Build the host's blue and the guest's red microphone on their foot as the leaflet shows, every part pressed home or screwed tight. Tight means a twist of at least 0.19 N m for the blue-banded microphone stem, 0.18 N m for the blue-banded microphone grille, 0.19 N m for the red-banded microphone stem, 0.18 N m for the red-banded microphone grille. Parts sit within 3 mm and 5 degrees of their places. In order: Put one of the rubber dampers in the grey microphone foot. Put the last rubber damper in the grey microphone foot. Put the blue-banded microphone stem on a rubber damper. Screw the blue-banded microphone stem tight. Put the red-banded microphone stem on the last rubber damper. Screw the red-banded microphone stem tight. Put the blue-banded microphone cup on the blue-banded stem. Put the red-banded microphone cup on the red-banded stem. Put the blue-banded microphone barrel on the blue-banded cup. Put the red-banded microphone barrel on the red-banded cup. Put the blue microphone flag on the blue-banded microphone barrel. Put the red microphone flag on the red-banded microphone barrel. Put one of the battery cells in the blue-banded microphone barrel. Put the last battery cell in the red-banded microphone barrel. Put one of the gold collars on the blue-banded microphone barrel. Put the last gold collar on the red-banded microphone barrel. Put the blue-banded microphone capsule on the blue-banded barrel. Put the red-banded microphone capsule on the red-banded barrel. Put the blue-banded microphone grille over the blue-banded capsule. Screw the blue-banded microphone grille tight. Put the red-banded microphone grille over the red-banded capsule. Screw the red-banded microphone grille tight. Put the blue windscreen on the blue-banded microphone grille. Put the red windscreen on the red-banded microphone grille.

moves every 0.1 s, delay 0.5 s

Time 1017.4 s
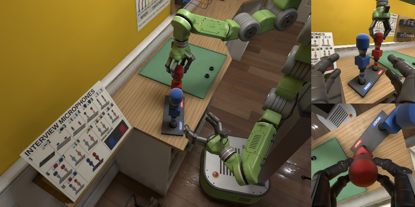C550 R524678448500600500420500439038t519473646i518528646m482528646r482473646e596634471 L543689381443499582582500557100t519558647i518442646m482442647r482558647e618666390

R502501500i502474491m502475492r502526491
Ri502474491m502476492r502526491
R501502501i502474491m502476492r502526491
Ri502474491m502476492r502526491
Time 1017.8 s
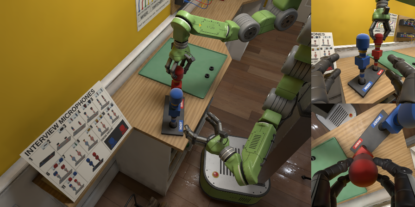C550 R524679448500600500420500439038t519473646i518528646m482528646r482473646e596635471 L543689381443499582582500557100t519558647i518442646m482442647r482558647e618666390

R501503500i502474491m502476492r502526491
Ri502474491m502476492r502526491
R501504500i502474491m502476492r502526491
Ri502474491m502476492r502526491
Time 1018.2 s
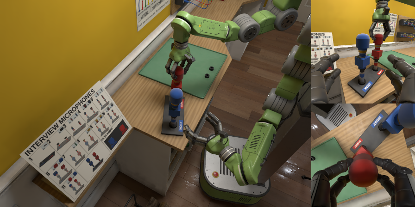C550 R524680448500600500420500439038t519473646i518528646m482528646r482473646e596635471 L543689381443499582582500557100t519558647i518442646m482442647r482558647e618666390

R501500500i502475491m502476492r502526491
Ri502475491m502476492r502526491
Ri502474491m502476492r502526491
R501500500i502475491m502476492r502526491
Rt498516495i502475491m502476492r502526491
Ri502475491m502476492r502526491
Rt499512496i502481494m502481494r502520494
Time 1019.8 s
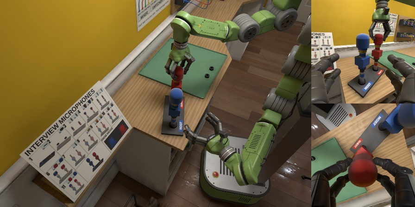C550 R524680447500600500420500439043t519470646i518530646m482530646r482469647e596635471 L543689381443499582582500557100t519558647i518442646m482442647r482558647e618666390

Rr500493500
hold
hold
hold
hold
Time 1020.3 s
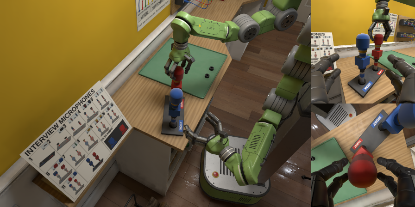C550 R524680447500600500421500439070t519456646i518542646m482543646r482456647e596635471 L543689381443499582582500557100t519558647i518442646m482442647r482558647e618666390

hold
R501496501t500495500i500505500m500505500r500495500
R501491501t500490500i500510500m500511500r500490500
R501485501t500486500i500514500m500515500r500486500
R502480501t500489500r500489500
R502475501m500506500
R502471503
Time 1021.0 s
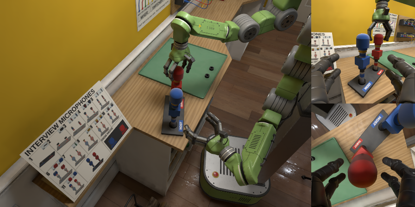C550 R524680447500600500420500439080t518452646i518548646m482547646r482452647e596635471 L543689381443499582582500557100t519558647i518442646m482442647r482558647e618666390

R504473513
R508480526
R512491537
R515500543
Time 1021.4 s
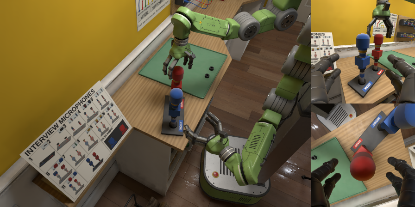C550 R524673447500600500420500439108t518438646i518562646m482562646r482438647e595630471 L543689381443499582582500557100t519558647i518442646m482442647r482558647e618666390

R516505544e516508516
R515506544
R514506544e513509513 Le500501500
R514504543
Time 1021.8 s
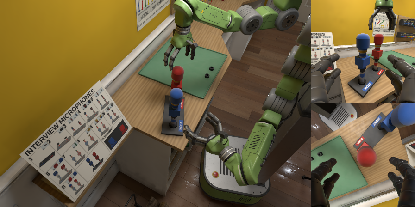C550 R526663455500600500421499439110t518437646i518562646m482563646r482437647e599625475 L543689380443499582582499557100t519558647i518442646m482442647r482558647e618666390

R513505539
R512504534
R509503527e505504506 Le500499500
R507502521
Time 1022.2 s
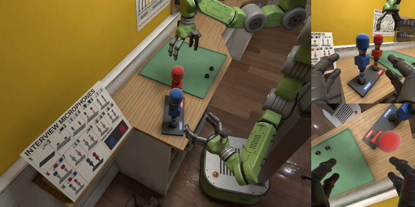C550 R532665473499600499421499439110t518437646i518562646m482563646r482437647e606629482 L543689381443499582582500557100t519558647i518442646m482442647r482558647e618667390

R505502515
R504501510
R503500504
hold
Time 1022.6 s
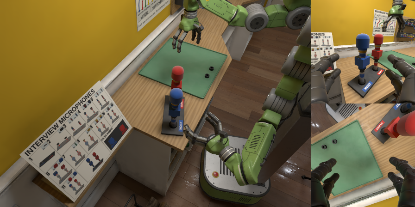C550 R537666489500600499421499439110t518437646i518562646m482563646r482437647e610631485 L543689381443499582582500557100t519558647i518442646m482442647r482558647e618667390

hold
hold
hold
hold
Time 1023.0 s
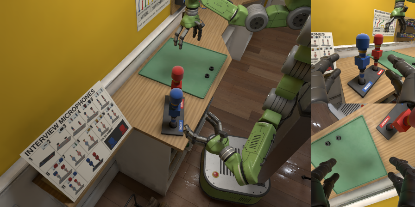C550 R538667495500600500421500439110t518437646i518562646m482563646r482437647e611631486 L543689381443499582582500557100t519558647i518442646m482442647r482558647e618667390

hold
hold
hold
hold
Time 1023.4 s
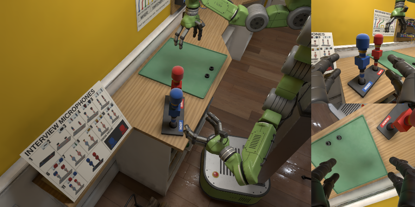C550 R539667495500600500420500439110t518437646i518562646m482563646r482437647e611631486 L543689381443499582582500557100t519558647i518442646m482442647r482558647e618667390

hold
hold
hold
hold
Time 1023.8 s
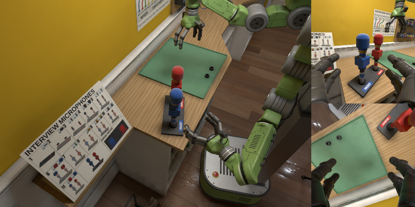C550 R539667495500600500420500439110t518437646i518562646m482563646r482437647e611631486 L543689381443499582582500557100t519558647i518442646m482442647r482558647e618667390

hold
hold
hold
hold
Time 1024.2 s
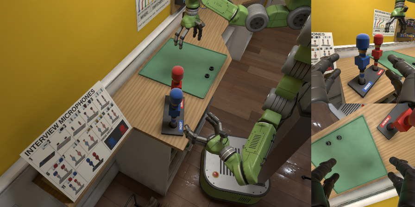C550 R539667495500600500420500439110t518437646i518562646m482563646r482437647e611631486 L543689381443499582582500557100t519558647i518442646m482442647r482558647e618667390

done
